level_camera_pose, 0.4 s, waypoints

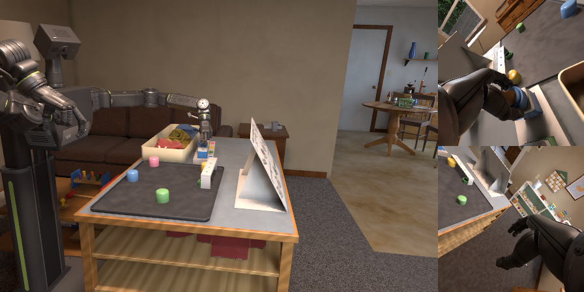R -375 188 729, 0 100 0, 98 0 18, 56, tips 13 5 105, 20 74 105, 5 74 105, -9 34 55, -18 33 50. L -66 415 1494, 0 100 1, -18 0 98, 42, tips 13 -11 105, 21 -65 106, 5 -66 105, -9 -35 47, -18 -35 43. Base. Camera 521, 1 27 96, 100 -4 0
R406547432500600500598500518056t500500500i500500500m500500500r500500500l500500500 L484604624500600501482500598042t500500500i500500500m500500500r500500500l500500500 B500500500

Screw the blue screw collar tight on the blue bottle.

R406547432500600500598500519056t499499500l501500499 L483604624500600501437499578048t499502500i500496500m500496500r501501501l501501501 B500501500
